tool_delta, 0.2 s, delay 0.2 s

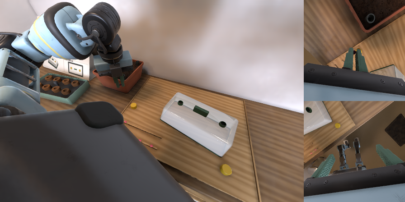R 239 139 -37, 0 100 0, 70 0 -72, 110. L -126 276 347, -5 99 16, 94 -1 34, 8. Base. Head 46 48. Camera 410, 0 74 67, 100 0 0

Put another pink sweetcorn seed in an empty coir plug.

R500500500 L546419510505499476499 B500500500
